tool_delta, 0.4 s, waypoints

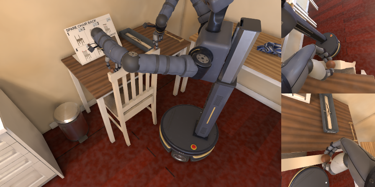R 96 672 1076, 1 98 -20, -9 20 97, 23, tips 14 27 124, 24 65 125, 6 65 125, -10 42 56, -22 42 51. L -192 670 827, -19 98 8, -91 -21 35, 23, tips 15 -29 124, 24 -66 126, 7 -67 125, -10 -43 56, -22 -42 51. Base. Camera 1641, -2 74 67, 100 2 0

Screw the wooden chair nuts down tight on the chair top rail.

R501499500500508542485t504519494i498490498m500492497r500500500l501499501 L502499502501492542486t502484495i498509498m499507497r500501500l500500500 B500500500
